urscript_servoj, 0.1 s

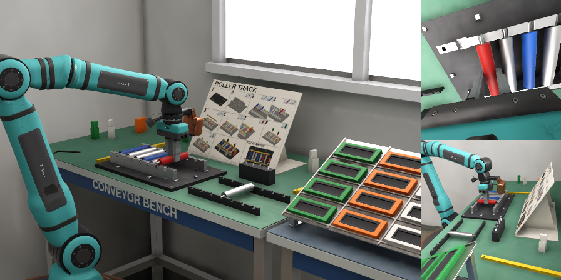R joints -4 -21 127 0 75 -13, 426 25 883, 0 0 -100, -29 96 0, 24. Base. Camera -496 -1936 1508, 46 85 -25, 88 -48 -1
servoj([-0.0700, -0.3743, 2.2146, -0.0015, 1.3008, -0.2217])
rq_move(199)
set_base([0.000, 0.000, 0.0000])

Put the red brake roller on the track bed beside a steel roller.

servoj([-0.0698, -0.3706, 2.2250, -0.0014, 1.2854, -0.2219])
rq_move(255)
